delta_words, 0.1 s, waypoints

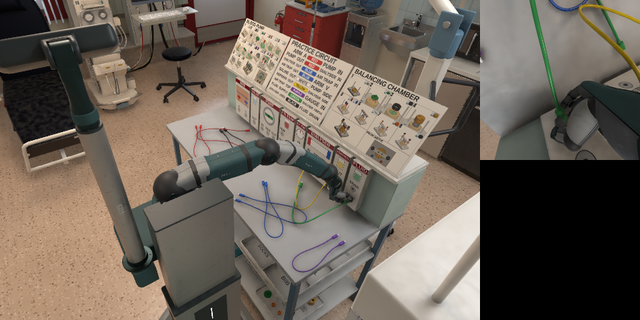R 496 1063 976, 84 51 -21, -30 74 60, 3, tips 15 34 106, 19 59 109, 7 46 63. Base. Camera 1978, 0 64 77, 100 0 0

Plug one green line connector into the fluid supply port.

R right 10 up 4 away 4 tipright 1 close 3t504518490i504478484m500500500 B500500500
